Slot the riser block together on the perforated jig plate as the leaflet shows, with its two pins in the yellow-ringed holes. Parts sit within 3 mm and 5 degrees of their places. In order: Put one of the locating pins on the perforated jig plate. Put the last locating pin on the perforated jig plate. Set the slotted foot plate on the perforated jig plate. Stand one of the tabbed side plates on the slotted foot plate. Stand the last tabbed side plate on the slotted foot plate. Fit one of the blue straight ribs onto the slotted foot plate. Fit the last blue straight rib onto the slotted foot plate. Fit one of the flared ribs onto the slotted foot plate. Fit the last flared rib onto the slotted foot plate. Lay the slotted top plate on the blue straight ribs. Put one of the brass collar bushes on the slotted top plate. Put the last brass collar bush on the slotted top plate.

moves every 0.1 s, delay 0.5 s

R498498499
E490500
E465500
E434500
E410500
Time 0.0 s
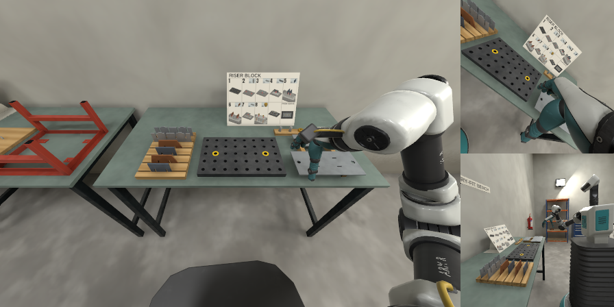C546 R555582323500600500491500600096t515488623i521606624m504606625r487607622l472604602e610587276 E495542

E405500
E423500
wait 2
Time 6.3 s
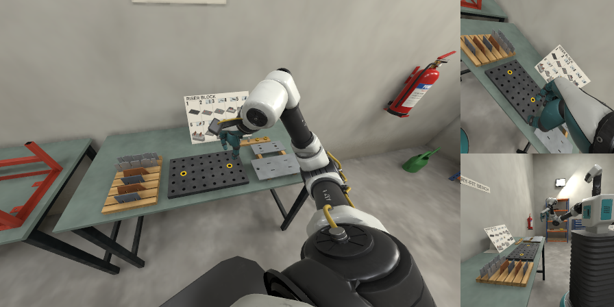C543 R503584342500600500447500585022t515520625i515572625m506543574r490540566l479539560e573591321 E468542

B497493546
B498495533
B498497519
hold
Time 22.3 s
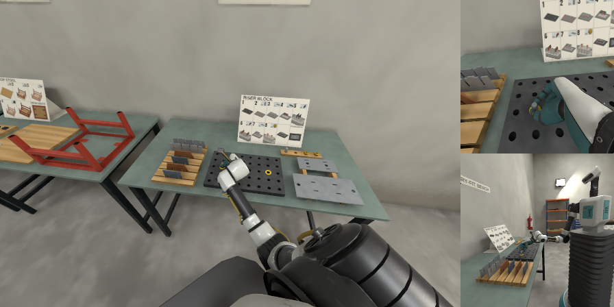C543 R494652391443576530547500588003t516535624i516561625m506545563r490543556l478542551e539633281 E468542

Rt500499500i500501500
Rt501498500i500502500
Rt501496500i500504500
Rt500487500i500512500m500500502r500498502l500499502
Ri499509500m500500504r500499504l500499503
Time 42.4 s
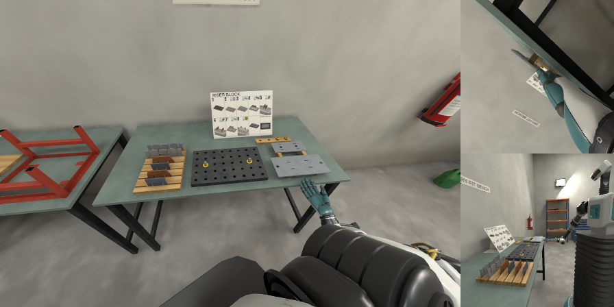C543 R606641355492418557490558581030t555604575i526644597m505653602r482645598l460622586e607600265 E468542

R495498530
R495498526
R497497516
R498497507
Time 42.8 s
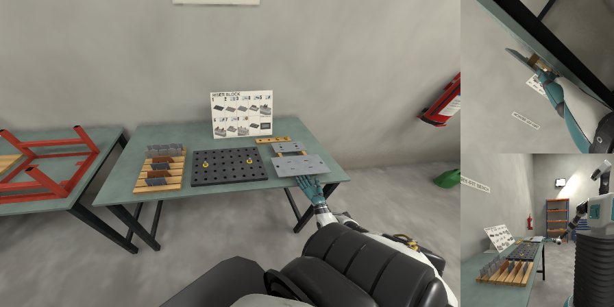C543 R604641367492418557490557581030t555604575i526644597m505653602r482645598l460623586e602604272 E468542

R498496501
hold
hold
R498493499502500500500
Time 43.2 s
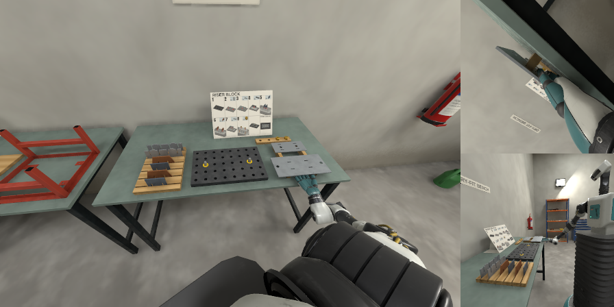C543 R603642379492418557490558581029t555604574i526644597m505653602r482645598l460623586e597608280 E468542

R498490499504500500500
R498486498505500500500
R498481498505500500500
R497472499
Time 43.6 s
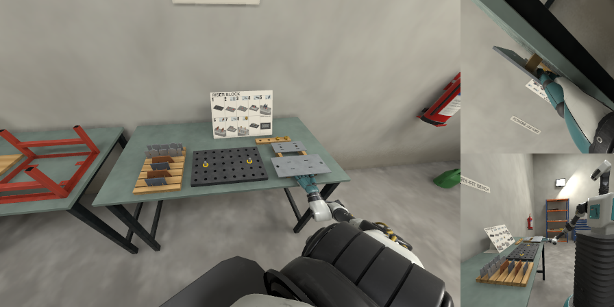C543 R603642381493418557490558581029t556604574i526644597m505653602r482645598l460623586e596608281 E468542

R493464500503500499500i500501499
R479463501r500498502
R462470501t501499502i500497504m499496505
R449481502i500496505m499495506r499496505
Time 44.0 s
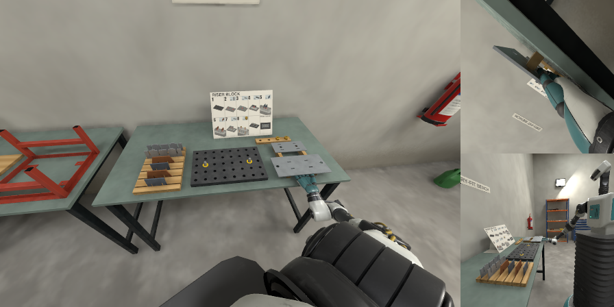C543 R603640380494416554490555583029t556604573i526644597m505653602r482645598l460623586e595608280 E468542

R444487503r499495506l500497503
R444491503t502498502i500495506m499494507r500492509l500497504
R445491503i500494507m499494508r500494508l500496505
R444492503t501498503i501493507m499493508r500494507
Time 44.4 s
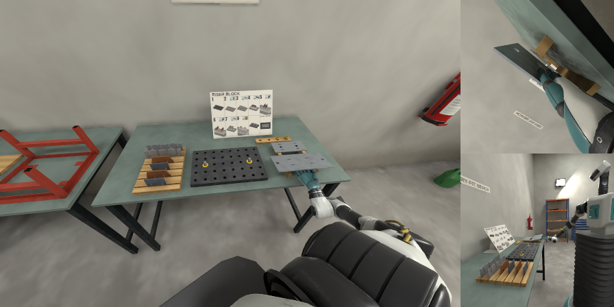C543 R600631379493416554491554584033t555605573i527648591m505658596r483649592l460625583e602601277 E468542

R444491503i501493508m499493509r500493508l500497503
R444492503t501498502i500492509m499492510r500491510l500497503
R445491503t502498502i500491509m499492510r500492509l500497503
R445492503503499501500t501499501i500493507m500491510r500492509l500497503
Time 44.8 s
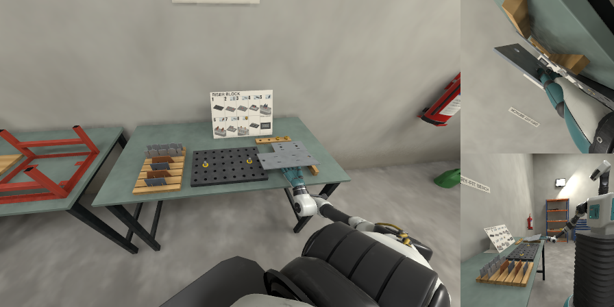C543 R580628380493416554491554583033t555605574i527647592m504658596r482649593l460625583e600605275 E468542

R445491502t501499501r500492508l500497503
R445491502
R445491503l500497503
R445492503m500493507l500499502
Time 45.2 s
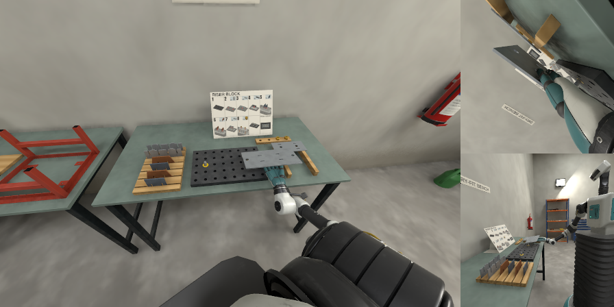C543 R558628382493416554491554584032t555604575i527645595m504656599r482647595l460623585e590616274 E468542

R445492503t500500501i500496505r501494507
R448492503503500500500l500499501
R451493503502500500500i500495506r501494506
R464498503500500500500m500493507r501494506l501499501
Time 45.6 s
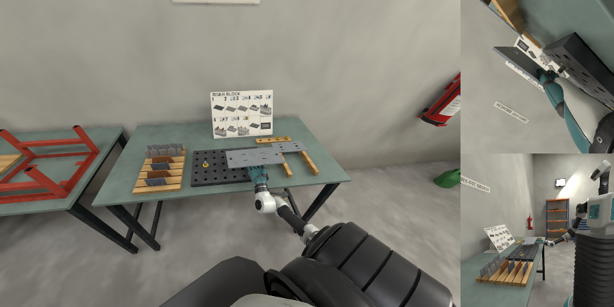C543 R536628383493416554490555583029t556603575i527642597m504653602r482644598l460621586e576625274 E468542

R477501502499500501500t500499500
R491500501500500500500t501500500
Rm500494506
Rt500500501i500496505m500494506l500499501
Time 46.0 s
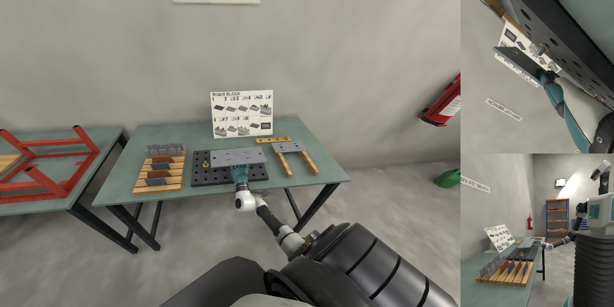C543 R515629384493416554490555583030t556603575i527643597m504653602r482645598l460622586e559632275 E468542

Rt500500501
R499491499
Rt501499501i501496504r501494506
R499492500503501502500t500499501i500496505
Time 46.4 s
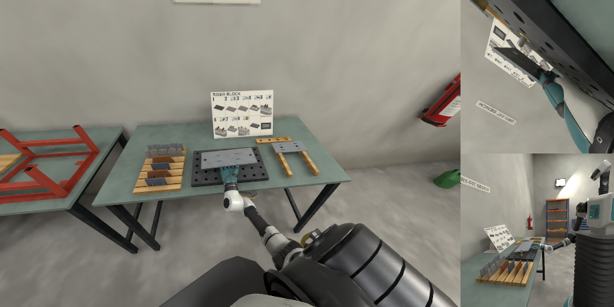C543 R504632385492419559490559580029t555604574i527643598m504653602r482645598l460623586e550634275 E468542

R500494500502501502500i500496504
R500496500500502502500
R500497500500502502500t500500501
R500496500500501502500t499500501i500495505
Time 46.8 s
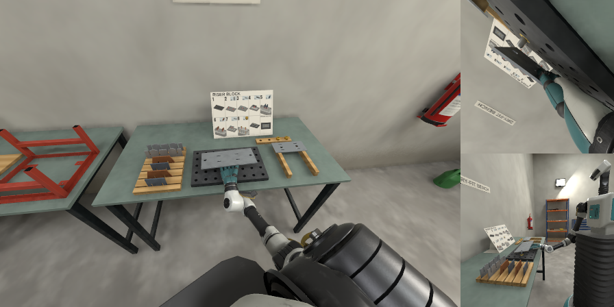C543 R504632386492420559491560580029t556604574i527644597m504653602r482645597l460623585e550634275 E468542

R500495501500500501500t500500501
R499494501500500500500m500493508r501494507
R499494501500500500500
R499494500499500500500
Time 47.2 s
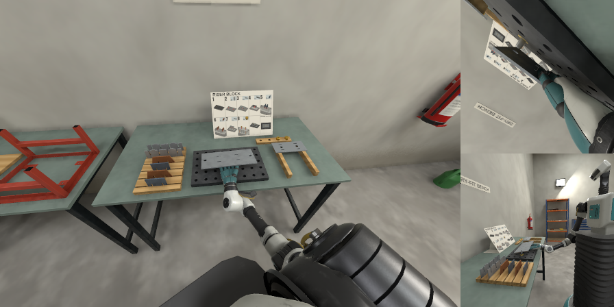C543 R504633386493421561491561578030t555604574i527644597m504654601r482645597l460623585e549634275 E468542

R499494500499500500500t501499501
R499494500500500500500
R499495501499500499500r500494506
R500495499m500494506
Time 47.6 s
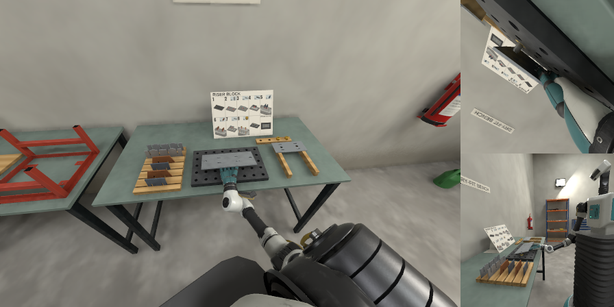C543 R504635387494424565492565575030t556604574i527644596m504654601r483645597l460623585e549634274 E468542

R500496496500500500500l499499501
R500496493t500499501l500500499
R500496490l500501499
R501495489m500496504r500496504
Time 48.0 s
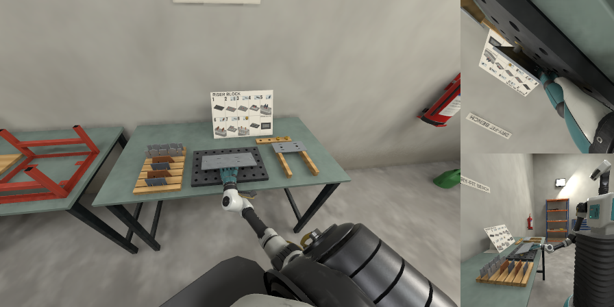C543 R504635387493428569492569572029t556604574i527643597m505653603r483645598l460622586e549634274 E468542

R501495488t501499501i499497503m500496503r500497503
R500495491t500499501i499498502m500497503
Rt501499501m500498502
Ri500498502m500497503r500498502
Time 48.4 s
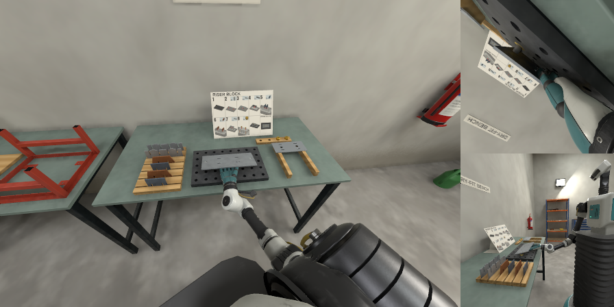C543 R504635387493429570493570571028t555604574i527642598m505652604r483643599l460622586e549634272 E468542

Rt503499501i500499502m500498502
Rr500499502
Rt501499502i500499501r500499502
Rm499499501r500499502
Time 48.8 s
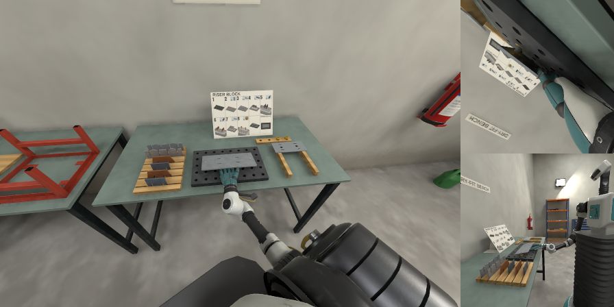C543 R505635384493429570493570571027t555604574i526642598m505651604r483643599l460623585e550635270 E468542

R500496498t501498502i500497502r500495505
R500496494502500499500i500499501m499500500r500499501
R501496489503500500500t501498503r500499500
R501496484503500500500t501498503r500500499
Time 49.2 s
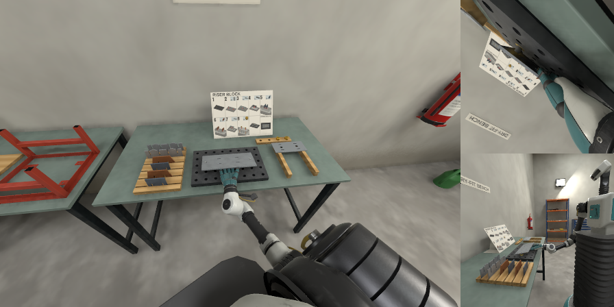C543 R504635383493429570493570571028t556604573i527643598m505652604r483644599l460623585e550635270 E468542

R501497483503500500500i500499500m500500499
R501497483i500500499m500501499r499500499
R501497484503500500500i501500500m501501499r499500498
R501498484t500501499i500500501r499499499
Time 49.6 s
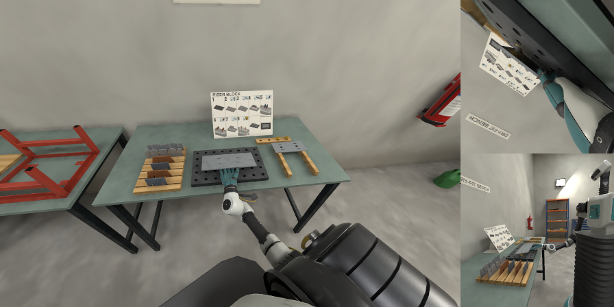C543 R505635383493429570493570571027t555604574i527642598m504651604r483643600l460623585e550635269 E468542

R501497485t500501498i500500501m501500500r500498500
R501497485i500498502r500499499
R501497484t499501499r500498500l500498502
R501497484r500498499
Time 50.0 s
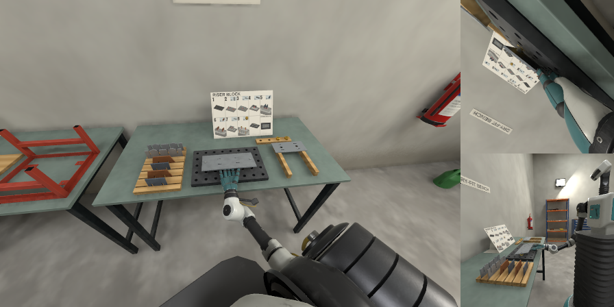C543 R505635377493427568493568573030t556603576i527643597m504653602r483644598l460623585e552635265 E468542

R501497485t499501500r500498500
R501498485m500497504r500498501
R502500484t501500500r500498503l500501500
R501500485t498501500i499498503m499494507r500499502
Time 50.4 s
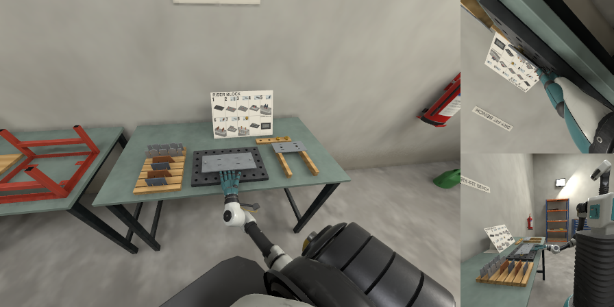C543 R506635371492426567493567574032t557603575i527646594m505655600r482646595l460623584e553635260 E468542

R501498485t501500500i500501500m499493508r500498504
R501490485i500501499m500498502l500501499
R501482485m500501499r500499503
R500476487m500502498r500501500
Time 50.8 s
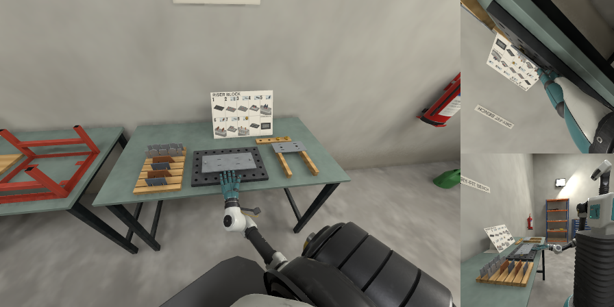C543 R506634366493426566493567574032t556604575i527644596m505658596r482644595l460622586e554635256 E468542

R500477490t499500500r500502498
R500485494r500502498
hold
hold
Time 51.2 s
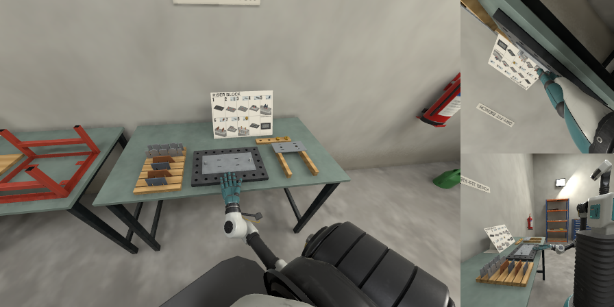C543 R507633361493425566493567574029t556604574i527643597m504651604r482643599l460623585e556635251 E468542

hold
R498498500
hold
Rt511492504i500496505m500498502r500498502
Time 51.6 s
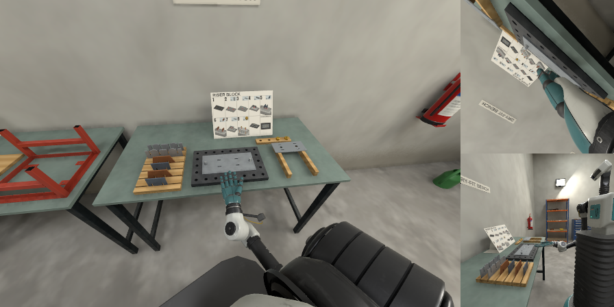C543 R508625356493425566493567574029t555604574i527643597m504653602r482644598l460624584e557634246 E468542

Rt523467520i499488512m501487511r501479516l501491509
Rt514438538i498473522m502475518r504427519l506456520
Rt479417543i498473519m502462518r507403483l515424501
Rt441416529m501467512r506428453l516432469
Ri499487506m500480504r503472456l504463458
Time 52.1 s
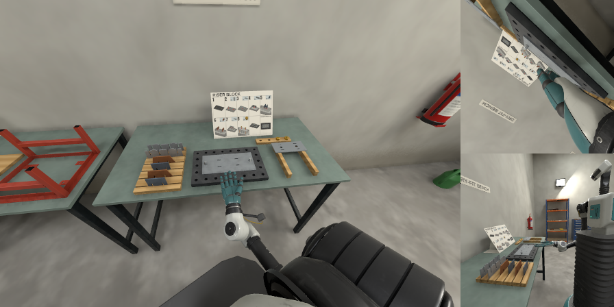C543 R507625356493425566493567574029t555604574i527643597m504653602r482645597l460624584e557634246 E468542

Rt469473498m500493501l506492474
Rt489491497r501499493l504500494
Rt495497499r501500495l502500497
Rr500500497
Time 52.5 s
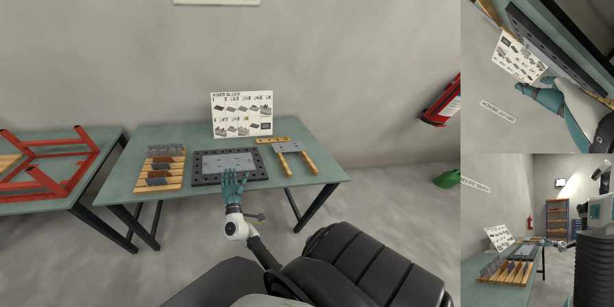C543 R507625356493425566493566574064t571544613i525619618m506626621r487568614l473576603e557634246 E468542

hold
hold
R502497502500500505500t500505501i500492501m500494500
R506494505501501511500t500511501i500484501m500488500
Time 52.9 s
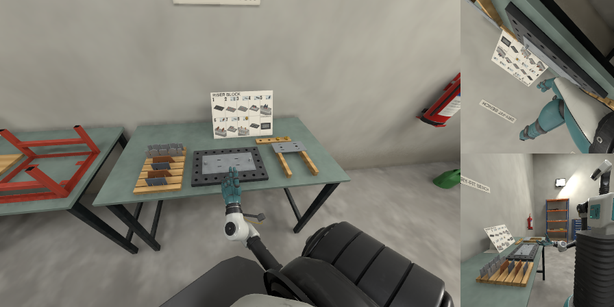C543 R507625356493425566493566574096t518489623i524606624m506606625r490540569l478539562e557634246 E468542

R510490509501503518500t500513501i500485501m500488500
R513488512501504523500t500513500i500488500m500488500
R516486513501504527500t500512500i500488500m500488500
R517485514501504528500t500512500i500488500m500488500
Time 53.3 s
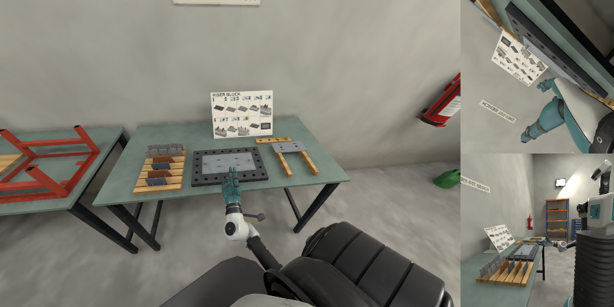C543 R507625356493425566493566574096t515488623i524605624m506606625r490540566l478539560e557634246 E468542

R517486514501504529500t500512500i500488500m500488500
R515488513501505530500t500511500i500488500m500488500
R514491512501505530500t500510500i500495500m500488500
R512494511502504529500t500509500i500495500m500495500
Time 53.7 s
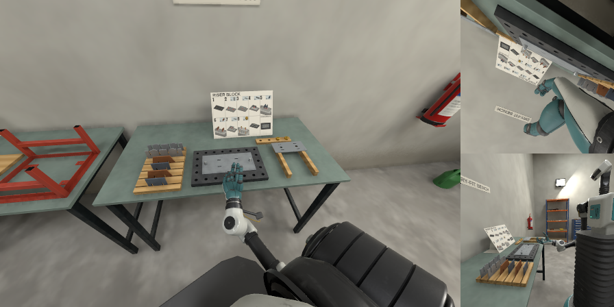C543 R513621360515426565478562576069t515504624i524586625m506590625r490540566l478539560e555635248 E468542

R512495511502504529500t500503500m500495500
R512496511502504529500t500503500
R511496511502504529500t500503499i500498499m500497499
R508498510502504529500t500501500i500499500m500499500
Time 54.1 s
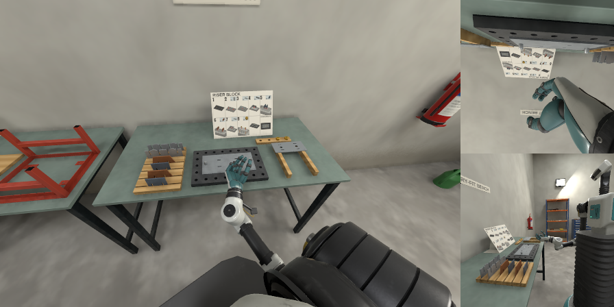C543 R521617366548438562460548578039t515519624i524570625m506574625r490540566l478539560e552636253 E468542

R505500509501504530500t500501500i500501500
R503502509501504530500
R502503509502504529500
R502503509502504529500
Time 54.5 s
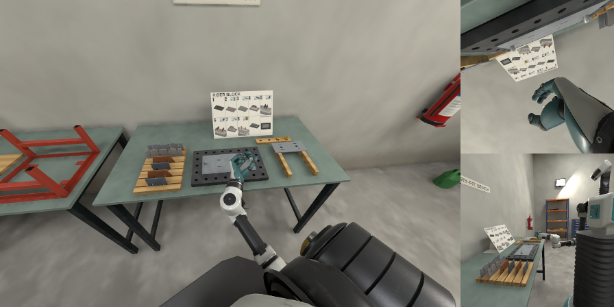C543 R528617370572461557449527582028t515525624i524567625m506568625r490540566l478539560e547636258 E468542

R499503509501504529500
R496503508501504529500
R492503508501504529500
R490503507500504529500
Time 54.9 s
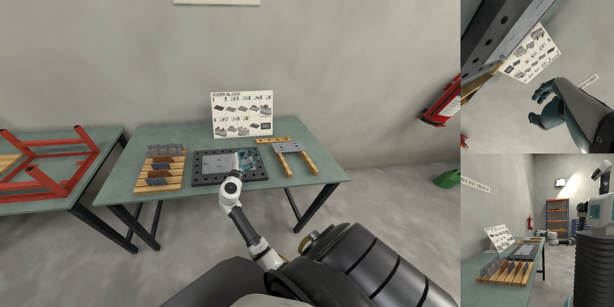C543 R531619374585493553447503585026t515526624i524567625m506567625r490540566l478539560e542637263 E468542

R489504507500504530500
R488504507500504530500
R485502507499504529500
R481500506498504529500
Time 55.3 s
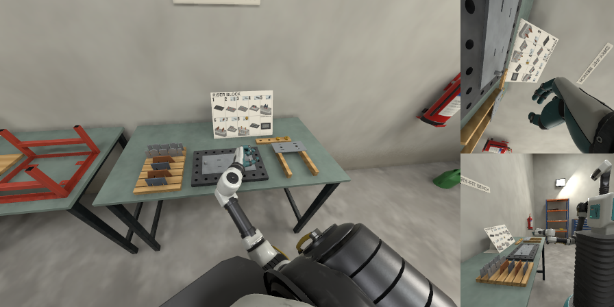C543 R530622378583527548455482588026t515526624i524568625m506567625r490540566l478539560e538636268 E468542

R479500506498504529500
R477500506498505529500
R476498505497504529500
R473496504496504529500
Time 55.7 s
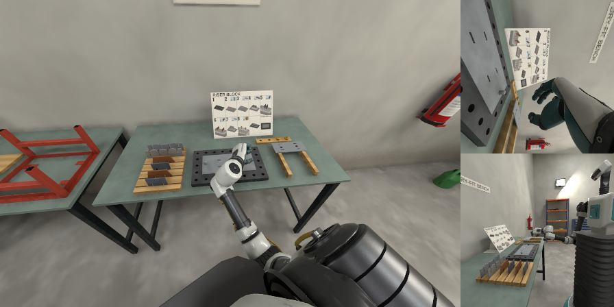C543 R526625381568559544471466590026t515526624i524568625m506567625r490540566l478539560e534635273 E468542

R471493502495503529500
R468491501494503529500
R466489501493503528500
R465488500493503528500
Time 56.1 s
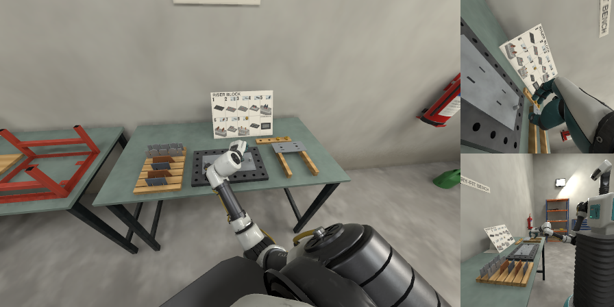C543 R516627384541583538492462592026t515526624i524568625m506567625r490540566l478539560e529633278 E468542

R465485498492502527500
R464482496491501527500
R467481496491501524500
R472484496493501520500
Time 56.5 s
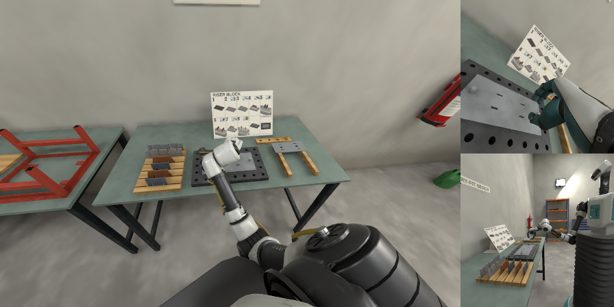C543 R503626384506595530510470595026t515526624i524568625m506567625r490540566l478539560e524630284 E468542

R479488496495500515500
R485491496496500511500
R492494497
R497496499499500502500
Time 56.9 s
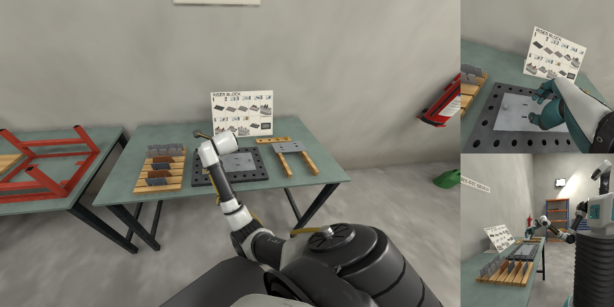C543 R487620384470594519521487597026t515526624i524568625m506567625r490540566l478539560e519627290 E468542

R499498499
hold
hold
hold
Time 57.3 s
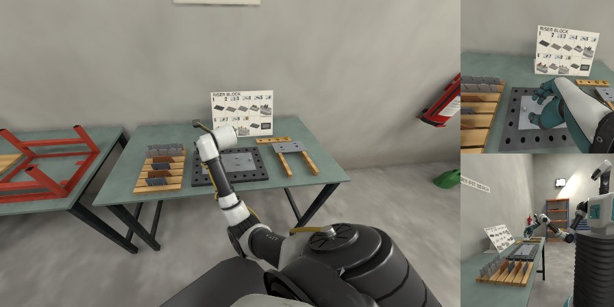C543 R479616382453587512524499597026t515526624i524568625m506567625r490540566l478539560e516625293 E468542

hold
R500498497
hold
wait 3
B503505497
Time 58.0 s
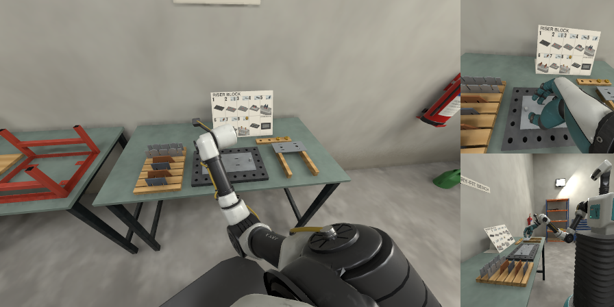C543 R478616382452587512523500597026t515526624i524568625m506567625r490540566l478539560e516624293 E468542

B508513493
B515524487
B522533482
B528541477
B532548474
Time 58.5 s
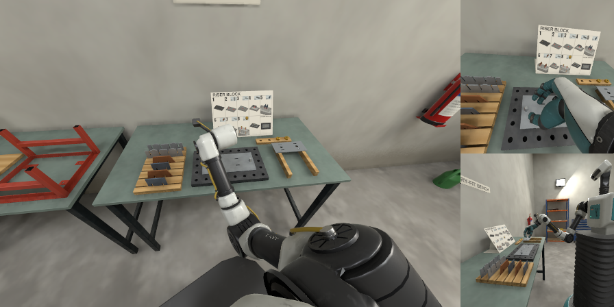C543 R478615382452587512523500597026t515526624i524568625m506567625r490540566l478539560e516625293 E468542

R500500501 B535553471
B537556469
B539558467
B539558467
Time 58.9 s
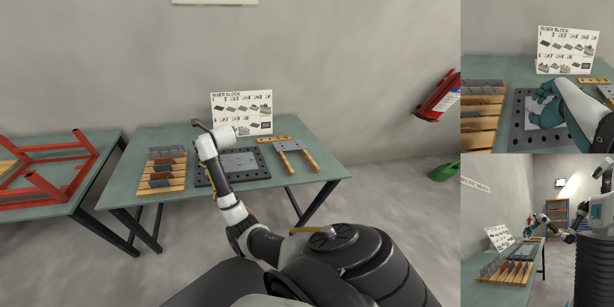C543 R477615382452587512523499597026t515526624i524568625m506567625r490540566l478539560e516624293 E468542

B538557468
B536554470
B532549473
B528543476
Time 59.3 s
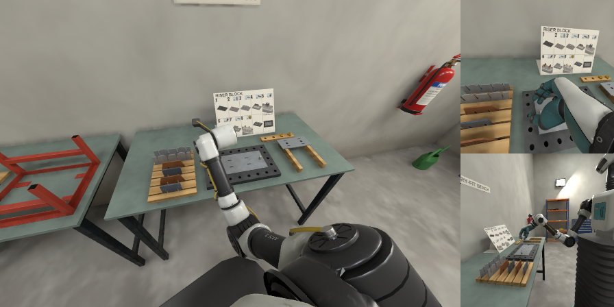C543 R478615382452587512523499597026t515526624i524568625m506567625r490540566l478539560e519625293 E468542

B522534481
B517525486
B510515492
hold
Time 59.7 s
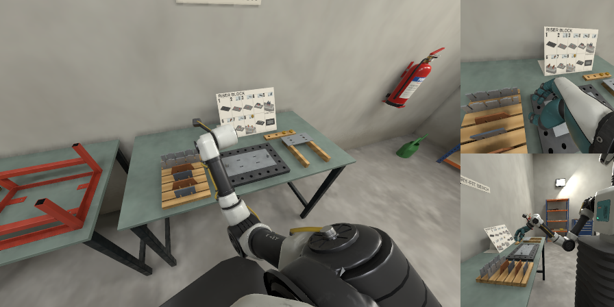C543 R479616382452587512523500597026t515526624i524568625m506567625r490540566l478539560e520625293 E468542

hold
hold
hold
hold
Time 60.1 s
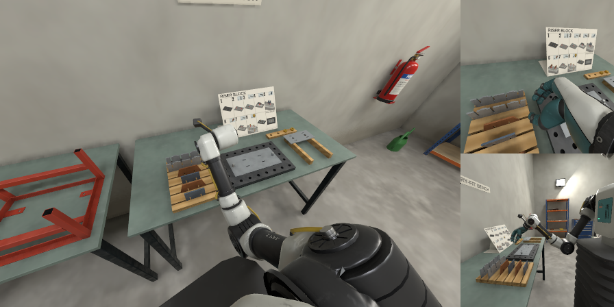C543 R479615382452587512523499597026t515526624i524568625m506567625r490540566l478539560e519625293 E468542

hold
hold
hold
hold
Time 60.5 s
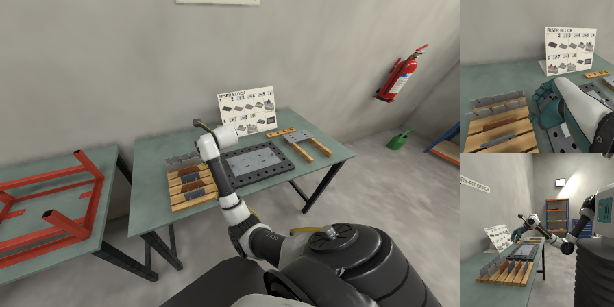C543 R479615382452587512523500597026t515526624i524568625m506567625r490540566l478539560e516625293 E468542

R492501503500496498500
R481504509500492495500
R469508517501486491500
R461510521501483489500
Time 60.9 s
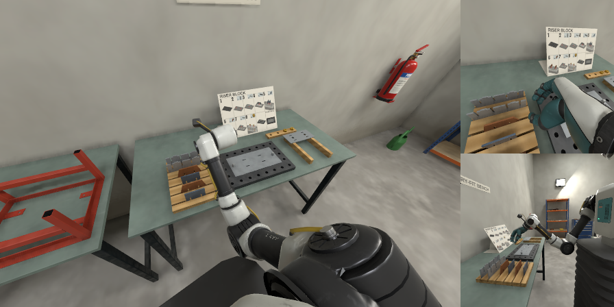C543 R479616382452587512523500597026t515526624i524568625m506567625r490540566l478539560e517625293 E468542

R455512525501480487500
R453513526501479487500
R456514525502479487500
R458514523502480488500
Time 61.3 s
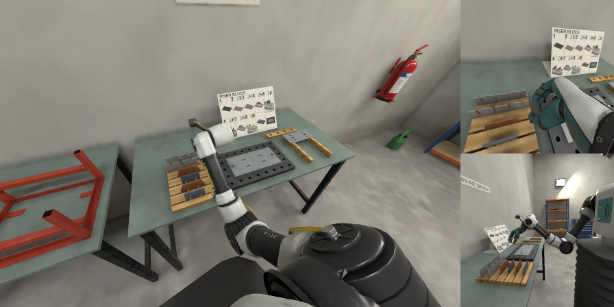C543 R474617384455589508516499599026t515526624i524568625m506567625r490540566l478539560e514623294 E468542

R463519519502483490500
R469526516501486492500
R480530509501491494500
R490527504
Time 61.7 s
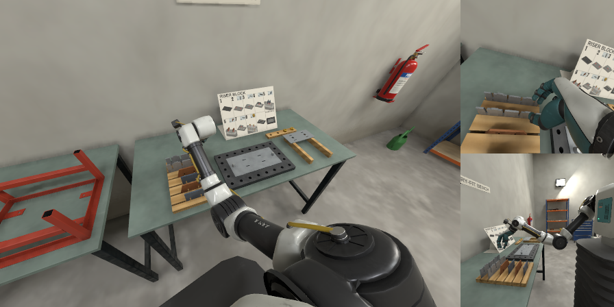C543 R457623394471596498488498599026t515526624i524568625m506567625r490540566l478539560e504613302 E468542

R497519500501499499500
hold
hold
R500499498t500501500i500499500m500499500
